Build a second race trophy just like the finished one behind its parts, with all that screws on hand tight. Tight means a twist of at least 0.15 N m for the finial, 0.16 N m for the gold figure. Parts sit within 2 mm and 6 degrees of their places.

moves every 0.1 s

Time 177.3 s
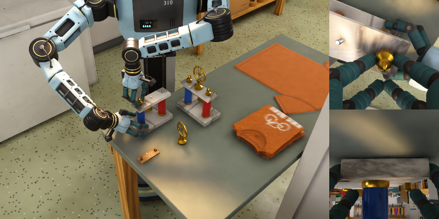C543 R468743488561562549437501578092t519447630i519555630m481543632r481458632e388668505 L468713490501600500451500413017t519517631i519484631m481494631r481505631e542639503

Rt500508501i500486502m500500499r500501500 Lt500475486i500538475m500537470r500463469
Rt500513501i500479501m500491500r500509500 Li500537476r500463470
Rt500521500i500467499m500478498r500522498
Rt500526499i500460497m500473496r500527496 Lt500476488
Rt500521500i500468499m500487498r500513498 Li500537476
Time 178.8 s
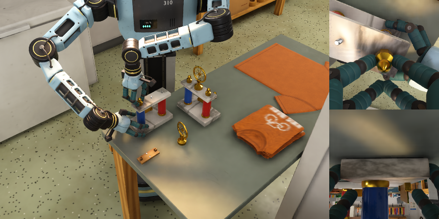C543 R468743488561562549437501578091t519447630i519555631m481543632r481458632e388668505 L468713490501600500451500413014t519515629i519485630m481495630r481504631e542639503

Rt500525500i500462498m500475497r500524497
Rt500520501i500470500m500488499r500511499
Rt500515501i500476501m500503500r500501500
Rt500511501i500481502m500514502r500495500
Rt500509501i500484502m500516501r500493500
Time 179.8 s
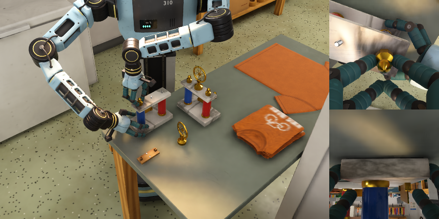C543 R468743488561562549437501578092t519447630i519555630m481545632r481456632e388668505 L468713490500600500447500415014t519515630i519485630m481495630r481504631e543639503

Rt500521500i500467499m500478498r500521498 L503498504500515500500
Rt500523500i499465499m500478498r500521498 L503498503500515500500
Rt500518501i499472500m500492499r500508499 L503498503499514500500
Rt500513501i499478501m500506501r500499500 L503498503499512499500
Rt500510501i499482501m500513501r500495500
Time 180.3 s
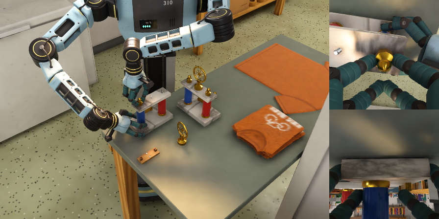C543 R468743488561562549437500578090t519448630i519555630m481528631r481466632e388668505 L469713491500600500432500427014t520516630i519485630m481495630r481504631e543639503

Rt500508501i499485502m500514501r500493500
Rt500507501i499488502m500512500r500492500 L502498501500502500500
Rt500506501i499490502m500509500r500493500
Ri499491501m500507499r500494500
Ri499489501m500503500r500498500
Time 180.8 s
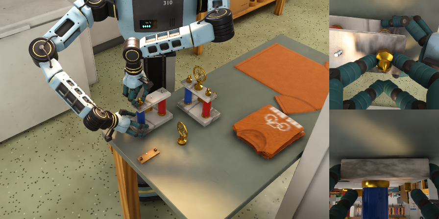C543 R468743488561562549437501578092t519447630i519555630m481544632r481456632e388668505 L469713491500600500430500429014t520516630i519485630m481495630r481504631e543639503

Rt500511501i499482501m500495500r500505500 Lt499487495i500521490m500521488r500479488
Rt500516501i499475501m500486500r500514500 Lt500501500i500501500m500501500r500501500
Rt500520501i499469500m500481499r500519499 Lt500502500i500498500m500498500r500502500
Rt500517501i499474501m500489500r500511500 Lt500504500i500496500m500496500r500504500
Rt500513501i499479501m500501500r500499500 Lt499508500i500491500m500486500r500513500
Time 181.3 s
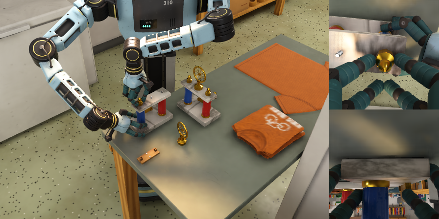C543 R468743488561562549437501578090t519448631i519555630m481530632r481466632e388668505 L469713491501600500429500429021t520519630i519482631m481492631r481507631e544639503

Rt500510501i499483502m500510501r500494500 Lt499510501i500490500m500485500r500516500
Rt500508501i499486502m500512500r500492500 Lt499504501i500495500
Rt500507501i499488502m500511500r500492500 Lt499498501i500500501m500493500
Rt500506501i499490502m500509500r500493500 Li500502500
Rt500505501
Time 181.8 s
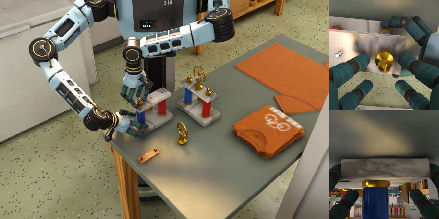C543 R468743488561562549437501578092t519448631i519555630m481543632r481457632e388668505 L469712491501600500429500429032t519524631i519476631m481477631r481523631e543639503

Rt500509501i499484502m500499500r500502500 Li500501500
Rt500515501i499476501m500488500r500512500
Rt500523500i499463498m500475497r500525497
Rt500528499i499456496m500471495r500529495 Lt500501500
Rt500522500i499466499m500487498r500513498
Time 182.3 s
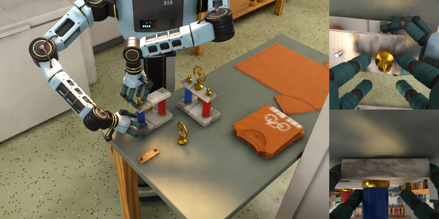C543 R468743488561562549437501578090t519449631i519555630m481525631r481467632e388668505 L469713491501600500429500429030t519523631i519476631m481477631r481523631e543639503

Rt500516501i499473501m500505501r500503500
Rt500512501i499478502m500517503r500497500 L500500502
Rt500509501i499482502m500518502r500494500
Rt500508501i499486502m500515501r500493500
Rt500506501i499488502m500511500r500492500
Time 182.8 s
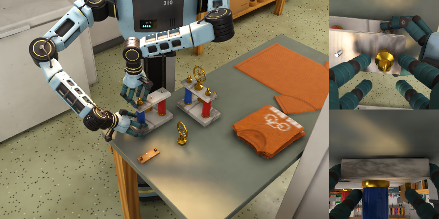C543 R468743488561562549437501578091t519448631i519555630m481537632r481462632e388668505 L469713491501600500429500429031t519524631i519476631m481477631r481523631e543639503

Rt500506501i499490502m500509500r500493500
Rt500505500i499491501m500507499r500494499
Rt500509501i499485502m500499500r500501500
Rt500515501i499476501m500489500r500511500e502499499 Le499499500
R501500501t500521500i499466499m500478498r500522498 L501498501
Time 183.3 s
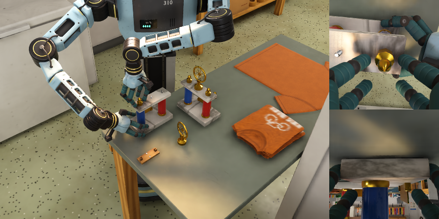C543 R468743488561562549437501577091t519448630i519555630m481542632r481458632e388668505 L469713491501600500429500429031t519524631i519476631m481477631r481523631e543639503

Ri499468499e504497499 L501495501e499494500
Rt500516501i499475501m500495500r500505500e505495498 L501490501e499490500
Rt500511501i499480501m500508501r500497500e507493498 L501485502e500485500
Rt500509501i499483501m500514501r500493500e509491498 L501481502e500482500
Rt500507501i499486502m500513501r500492500e510490498 L501478502e500479500
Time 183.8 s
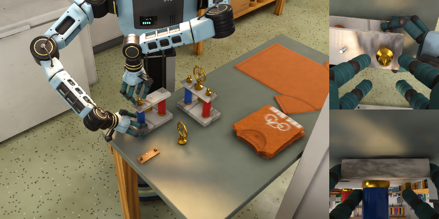C543 R468743488561562550437501578091t519448630i519555630m481534632r481464632e390666504 L469709491501600500429500429031t519524631i519476631m481477631r481523631e543634503

Rt500506501i499488502m500511500r500492500e512489498 L501476501e500477500
Rt500506501i499490502m500508500r500493500e513488498 L501474501e500475500
Rt500505501i499491502m500506500r500495500e514488499 L501472501e499473500
Rt500508501i499486502m500499500r500501500e514488499 L501472501e499473500
Rt500512501i499479501m500491500r500509500e514489499 L501474501e499474500
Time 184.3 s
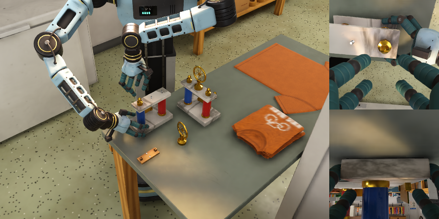C543 R468743488561561550437500577092t519447630i519555630m481545632r481455632e395661504 L469698491501600500429500429031t519524631i519476631m481477631r481523631e543624503

Rt500519501i499469500m500481499r500519499e514490500 L501476501e500477500
Rt500523500i499462498m500476497r500524497e512491500 L501478501e500480500
Rt500519501i499471500m500489499r500511499e511493500 L501482501e500483500
Rt500514501i499477501m500504500r500501500e508494500 L501486501e500487500
R501499502t501511501i499481501m500513501r500495500 L501491502
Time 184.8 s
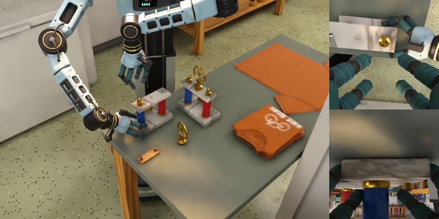C543 R468743488561562550437500578090t518449631i519555630m481526631r481466632e399657504 L469690491501600500429500429031t519524631i519476631m481477631r481523631e543616503

Rt501508501i499486502m500516501r500491500
Rt500506501i499488502m500514501r500491500
Rt500505501i499490502m500510500r500492500 L501498501
Ri499491502m500507500r500494500
Rt500508501i499486502m500500499r500501500
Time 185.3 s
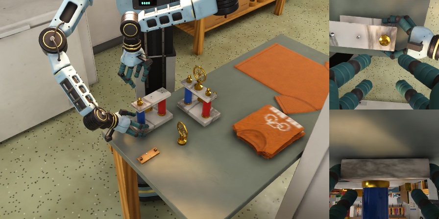C543 R468743488561562549437501578092t519447631i519556630m481544632r481456632e400657504 L469689491501600500429500429031t519524631i519476631m481477631r481523631e543615503

Rt500513501i499478501m500491500r500510500
Rt500521500i499467499m500479498r500522498 L502499501
Rt500524500i499461498m500475497r500525497 L511500498500497500500
R501499501t500519500i499470500m500489499r500511499 L523500495500493500500i500499500m500499500r500501500
Rt500514501i499476501m500505501r500501500 L541501491500487500500
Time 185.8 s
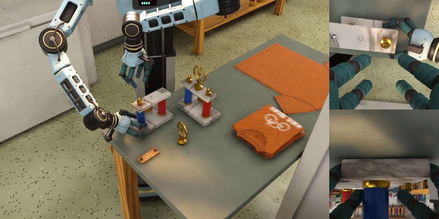C543 R468743488561562549437501578090t519449631i519555630m481523630r481467632e400657504 L471689490501600500431500427031t519524631i519476631m481477631r481524631e546614503

Rt500511501i499481502m500514502r500495500 L556501489500482500500
Rt500508501i499484502m500516501r500493500 L565501487500478500500
Rt500507501i499487502m500513500r500492500 L568500485500477500500
Rt500506501i499489502m500510500r500493500 L569500485500477500500
Rt500505501i499490502m500507500r500494500 L569500485500476499500t500501500m500499500r500501500
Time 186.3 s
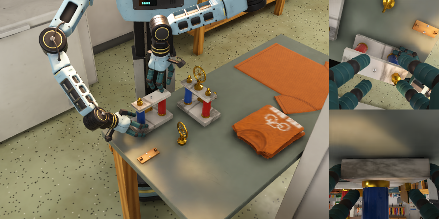C543 R468743488561562549437501578091t519448631i519555630m481542632r481458632e400657504 L495689484500600499454499411032t519524631i519476631m481476631r481524631e567612505

Rt500506501i499489502m500503500r500497500 L570502489500476499500
Rt500509501i499483502m500497500r500503500 L571504493501476499500
Rt500515501i499474501m500487500r500513500 L572506499501476499500e551499530
Rt500523500i499464499m500476498r500524498 L572507505501475499500
Ri499465499 L570509512500475499500
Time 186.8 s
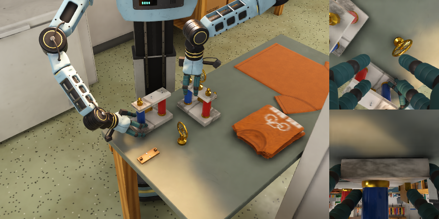C543 R468743488561562549437501577090t519448631i519555631m481538632r481463632e400657504 L521691481500600500482500402033t519525631i519476631m481475631r481525631e589612516

Rt500517500i499473500m500495499r500506499 L569512518500476499500
Rt500512501i499478501m500509501r500498500 L567513522500476500500
Rt500509501i499482502m500515502r500494500 L566514525500476500500e540507551
Rt500507501i499485502m500515501r500492500 L563516529501476499500
Rt500506501i499487502m500512500r500492500 L559518533501476499500
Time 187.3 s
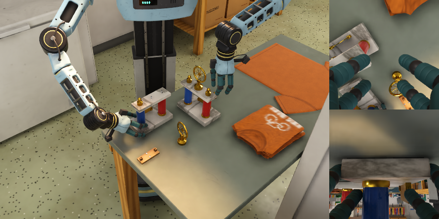C543 R468743488561562549437501578091t519448631i519556630m481537632r481462632e400656504 L551696489500600499519499402033t519525631i519476631m481475631r481525631e607614536

Rt500505501i499489502m500509500r500493500 L550525539501476499500
Ri499490502m500507500r500494500 L541532544501476499500
Rt500508501i499485502m500499500r500501500 L526538549500478499500e514523545
Rt500513501i499477502m500490500r500510500 L512542551500480499500
Rt500522500i499465499m500477498r500523498 L499545552500483500500
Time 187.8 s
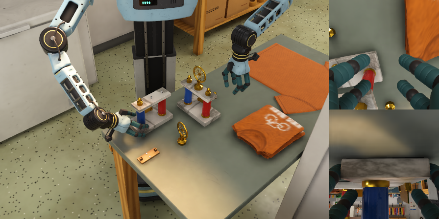C543 R468743488561562549437501578091t519448631i519555630m481542632r481459632e399657504 L566709506501600500549500413033t519525631i519476631m481475631r481525631e615622557

Rt500527499i499457496m500471495r500528495 L491546551500485500500e502522518
Rt500522500i499465499m500485498r500514498 L484545551501488500500
Rt500515501i499473501m500504501r500502500 L479543551500490500500
Rt500511501i499478501m500516502r500496500 L472537547e495523493
Rt500509501i499482502m500518502r500493500 L469531542500496500500
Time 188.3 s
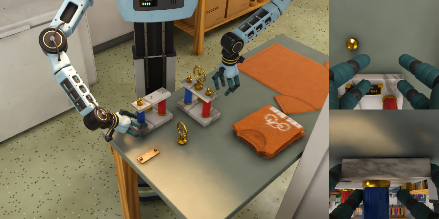C543 R468743488561562549437501578090t519449631i519556630m481527631r481466632e399657504 L561727526501600500563500422033t519525631i519476631m481475631r481525631e615631560

Rt500507501i499485502m500515501r500492500 L471523534
Rt500506501i499488502m500512500r500492500 L477517526
Rt500505501i499489502m500509500r500493500 L485510517500500501500
Ri499489502
Rt500509501i499484502m500498500r500502500
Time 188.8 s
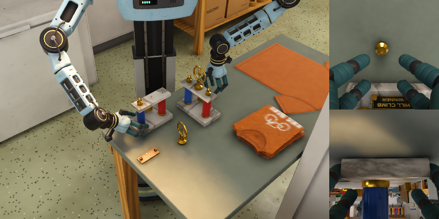C543 R468743488561562549437501577092t519447631i519556630m481545632r481456632e400656504 L552734535501600500564500423033t519525631i519476631m481475631r481525631e613637556

Rt500514501i500475501m500488500r500512500
Rt500523500i500463499m500476498r500524498
Rt500525499i500459497m500474496r500526496
Rt500520500i500468499m500490498r500510498
Rt500514501i500475501m500507501r500501500
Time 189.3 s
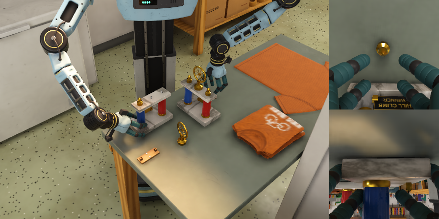C543 R469743488561562549437500578090t519450630i519556630m481521630r481468632e400656504 L552734536500600501564500423033t519525631i519476631m481475631r481525631e613637556

Rt500510501i500480502m500516502r500495500 L499500501
Rt500508501i500483502m500517502r500492500
Rt500507501i500486502m500514501r500492500
Rt500506501i499488502m500511500r500492500
Rt500505501i499489502r500494500
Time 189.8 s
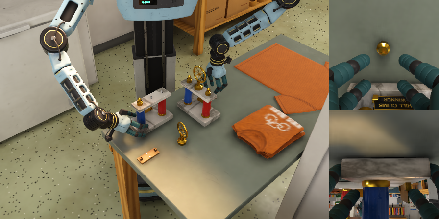C543 R468743488561562549437501577091t519448631i519556630m481542632r481459632e400656504 L552734536500600501564500423033t519525631i519476631m481475631r481525631e613638555

Rt500506501i500488502r500497500
Rt500510501i500481502m500495500r500505500
Rt500517500i500471500m500484499r500516499 L500500501500501500500
Rt500524500i500461498m500474497r500526497 L499502502500503500500
Rt500521500i500466499m500483498r500517498 L498506502500506500500
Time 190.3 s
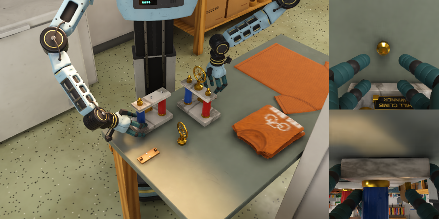C543 R468743488561562549437501578090t519449631i519555630m481531632r481466632e400656504 L551735536500600501563500423033t519525631i519476631m481475631r481525631e613638555

Rt500515501i500474501m500499500r500502500 L497509503500510500500
Rt500511501i500479502m500512502r500496500 L497511503500513500500
Rt500509501i500483502m500516502r500493500 L497512504500515500500
Rt500507501i500486502m500514501r500492500 L498514504499514500500t500499500m500501500r500499500e496510497
Rt500506501i500488502m500511500r500492500 L498516503499512500500
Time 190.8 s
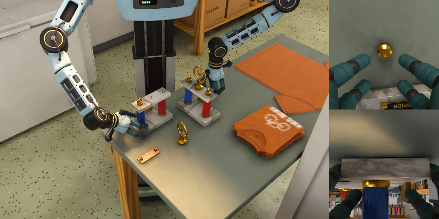C543 R468743488561562549437501578091t519448631i519555630m481538633r481461632e400656504 L550739536501600501550500413033t519525631i519476631m481475631r481525631e611640553

Rt500505501i500489502m500508499r500493500 L498517502500509500500i500501500r500498500
Rr500496500 L499517502t500499500m500501500
Rt500509501i500483502m500498500r500503500 L499515502m500501500
Rt500515501i500475501m500488500r500513500 L500511502i500501500
Rt500522500i500464499m500476498r500524498 L500508501
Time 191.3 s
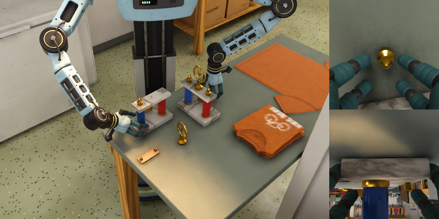C543 R468743488561562549437501578091t519448631i519555630m481541632r481460632e400656504 L550746537501600501543500410031t519523631i519476631m481476631r481523631e609644551

hold
Rt500517500i500472500m500494499r500506499
Rt500512501i500478501m500509501r500498500
Rt500509501i500482502m500515502r500494500
Rt500507501i500485502m500515501r500492500
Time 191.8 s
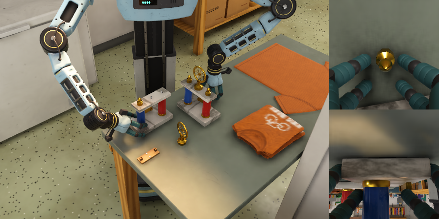C543 R468743488561562549437501578091t519449631i519556630m481532632r481465632e400657504 L550747537501600501543500410030t519523631i519477631m481477631r481523631e609645551

Rt500505501i500488502m500513500r500491500 Lt500499500m500501500r500499500
Ri500490502m500510500r500492500 L500501501t500495498i500507498m500507498r500493498
Rt499504500m500507499r500494499 L500501500500499500500t500497500i500503500m500503500r500498500
Rt500507501i500485502m500499500r500501500 L500501500t500495499i500508498m500508498r500492498
Rt500513501i500476502m500489500r500511500 Lt500501501i500499501m500499501r500501501
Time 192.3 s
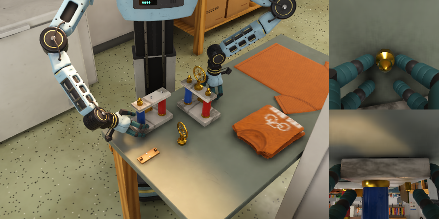C543 R468743488561562549437501578092t519447630i519556630m481546632r481455632e400657504 L550747537501600501543500410022t519519631i519481630m481481630r481519631e609645550

Rt500521500i500465499m500477498r500523498
Rt500522500i500463499m500477498r500522498 L500500501t500496500m500503501r500497501
Rt500518500i500472500m500492499r500508499 Lt500495500
Rt500513501i500478501m500506501r500498500 Lt500495500m500505500r500495500
Rt500509501i500482501m500514501r500494500 Lt500495500m500505500r500495500
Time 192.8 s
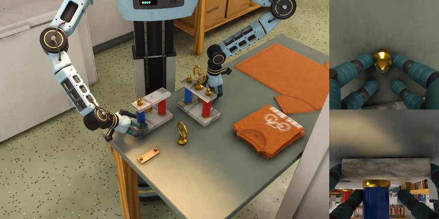C543 R468743488561562549437500578090t519449630i519556630m481527631r481466632e400657504 L550747537501600501544500410020t519516631i519480631m481485631r481515631e609645550

Rt500507501i500484502m500515501r500492500 Lt500499500m500505500r500495500
Rt500506501i500487502m500512500r500492500 Lt500501500i500501500m500505500r500495500
Rt500505501i500489502m500509500r500493500 Lm500505500r500495500
Ri500490502m500507500r500494500 Lm500505500r500495500
Ri500488502m500503500r500498500 Lm500505500r500495500
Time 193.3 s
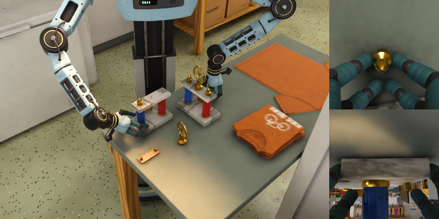C543 R468743488561562549437501578092t519447631i519556630m481544632r481456632e400657504 L550747537501600501544500410020t519516631i519479631m481492631r481508631e609645550

Rt500510501i500482502m500495500r500505500 Lt500495498i500507498m500505497r500495497
Rt500516501i500473501m500485500r500515500 Lt500487495i500519493m500516491r500484491
Rt500523500i500462498m500475497r500525497 Lt500480491i500530486m500526483r500474483
Rt500520500i500467499m500484498r500516498 Lt500479490i500532483m500528481r500472481
Rt500515501i500475501m500499500r500503500 Lm500527482r500473482
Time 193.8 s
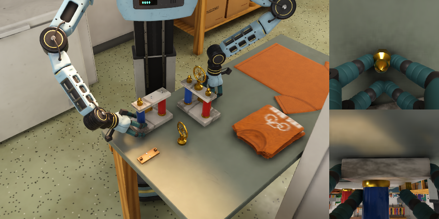C543 R468743488561562549437500578090t519449631i519555630m481526631r481467632e400657504 L550747537501600501544500410015t519513630i519482631m481495630r481505630e609645550

Rt500511501i500479501m500511501r500496500 Lt500481491
Rt500508501i500483502m500515501r500493500
Rt500507501i500486502m500513501r500492500
Rt500505501i500489502m500511500r500491500 L501496500
Ri500490502m500509500r500493500 L502487499
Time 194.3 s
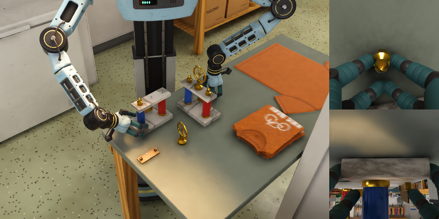C543 R468743488561562549437501578091t519448631i519556630m481541632r481459632e400657504 L550747537501600501544500410014t519513630i519482631m481495630r481505630e609645550

Rm500505500 L506475495
Rt500508501i500483502m500498500r500503500 L513463489499501500500
Rt500514501i500474501m500487500r500513500 L520458481499503500500
Rt500522500i500463499m500475498r500525498 L527459474500505500500
Rt500524500i500461498m500476497r500524497 L531462468500506500500
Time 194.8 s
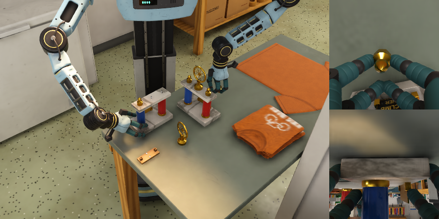C543 R468743488561562549437501578090t519448631i519555630m481534632r481466632e400657504 L555734531501600500541500409014t519513630i519482631m481495630r481505630e614636558

Rt500519500i501470500m500491499r500509499 L531464463500505500500
Rt499513501i501476501m500508501r500500499 L528463460500504500500
Rt499510501i501481502m500516502r500495500 L524461458500503500500
Rt500508501i501484502m500516501r500492500 L520458458
Rt500506501i501486502m500513500r500492500 L515456458
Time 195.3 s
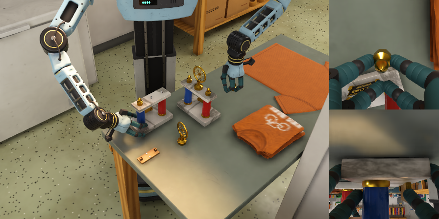C543 R468743488561562549437500578091t519448631i519555630m481535632r481463632e400657504 L566719515500600500536500407014t519513630i519482631m481495630r481505630e616628563

Rt500505501i500488502m500510500r500492500 L508456458
Ri500490502m500508500r500494500 L501457457500499500500e497489475
Ri500488502m500503500r500497500 L490460457500498500500
Rt500510501i500481502m500495500r500505500 L478464459500496500500
Rt500517500i500470500m500483499r500517499 L465471463500494500500
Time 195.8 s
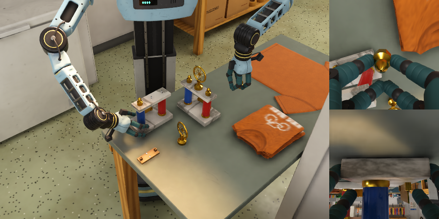C543 R468743488561562549437500578091t519448631i519555630m481544632r481456632e400657504 L566702498500600501538501407014t519513630i519482631m481495630r481505630e614624554

Rt500526499i500458497m500471496r500529496 L455478467499492500500
Rt500523500i500462498m500479497r500521497 L449485471499491500500
Rt500517501i500471501m500497500r500505500 L445489474499491500500
Rt500512501i500477501m500512502r500498500 L443491478500490500500
Rt500509501i500481502m500518502r500494500 L441493481500490500500e464499450
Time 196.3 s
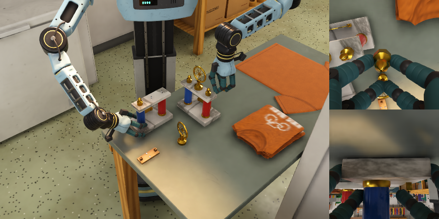C543 R469743488561562549437500578090t519449631i519556630m481523630r481467632e400656504 L549696487501600501547500412014t519513630i519482631m481495630r481505630e605624533

Rt500507501i500484502m500516501r500492500 L440494486499489500500
Rt500506501i500487502m500513500r500492500 L438497493499487500500
Rt500505501i500489502m500509500r500493500 L438499502499485501500
Rt500505501i500490502m500507500r500494500 L440502511499483501500
Rt500506501i500486502m500502500r500498500 L442505519499482501500
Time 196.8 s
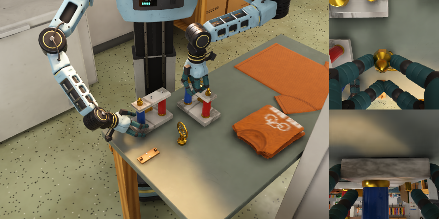C543 R468743488561562549437501578092t519447631i519556630m481544632r481457632e399657504 L522695483501600501564500423014t519513630i519482631m481495630r481505630e589625516

Rt500511501i500480502m500493500r500507500 L445508527500482501500
Rt500518500i500469500m500481499r500518499 L447509533500482501500
Rt500527499i500457497m500470496r500530496 L450510537500481501500
Rt500523499i500463498m500481497r500519497 L454511537500482501500
Rt500516501i500472501m500499500r500504500 L460514533500483501500
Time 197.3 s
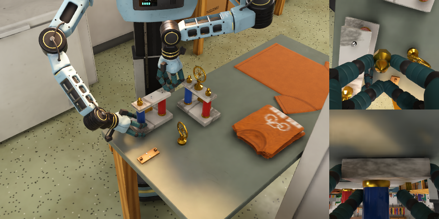C543 R468743488561562549437500578090t519449630i519555630m481521630r481467632e399657504 L501698495501600501581500442014t519513630i519482631m481495630r481505630e574629508

Rt500511501i500478501m500514502r500497500 L469517526500487501500
Rt500508501i500482502m500518502r500493500 L481519516
Rt500507501i500485502m500516501r500492500 L492518508
Rt500506501i500487502m500512500r500492500
Rt500506501i500489502m500509500r500493500 L501506502
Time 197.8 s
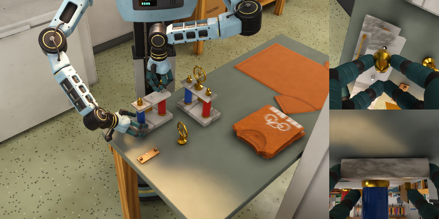C543 R468743488561562549437501578091t519447631i519555630m481540632r481459632e399657504 L492705501500600501588500452014t519513630i519482631m481495630r481505630e567634506

Rt500505501i500491502m500507500r500494500 L501501502500500500500
Rt500508501i500485502m500499500r500501500
Rt500513501i500478501m500491500r500510500
Rt500521500i500466499m500478498r500523498 L501500501
Rt500527499i500458496m500472495r500529495 L501503500
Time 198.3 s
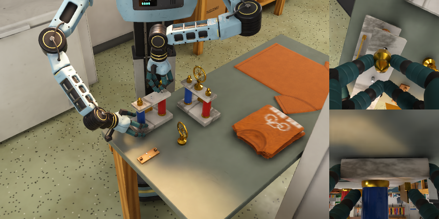C543 R468743488561562549437501578090t519448631i519554631m481536632r481464632e399657504 L492706501500600501588500452014t519513630i519482631m481495630r481505630e566634506

Rt500522500i500466499m500485498r500514498 L502506500
Rt500515501i500474501m500504501r500502500 L502507500
Rt500511501i500479502m500516503r500496500 L502507500
Rt500508501i500482502m500518502r500493500 L502505501
Rt500507501i500486502m500515501r500492500 L501503501
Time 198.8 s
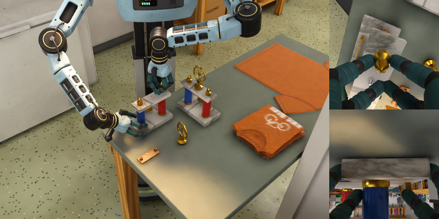C543 R468743488561562549437501578091t519448630i519555630m481533632r481464632e399657504 L493708501500600501588500452014t519513630i519482631m481495630r481505630e567636506

Rt500506501i500488502m500511500r500492500
Rt500505501i500490502m500508500r500493500
Rt500506501i500489502r500496500 L501500501
Rt500509501i500483502m500498500r500503500
Rt500515501i500475501m500487500r500513500
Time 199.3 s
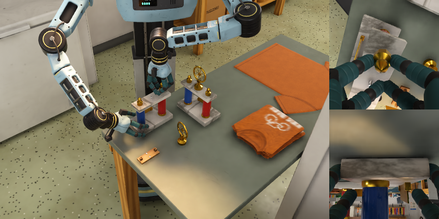C543 R468743488561562549437501578091t519447631i519555631m481544632r481456632e399657504 L493709501500600501588500452014t519513630i519482631m481495630r481505630e567636506

Rt500523500i500463498m500475497r500525497
Rt500525499i500461497m500476496r500524496
Rt500519501i500470500m500492499r500509499
Rt500513501i500476501m500508501r500499500
Rt500510501i500480502m500516502r500495500 L501499502
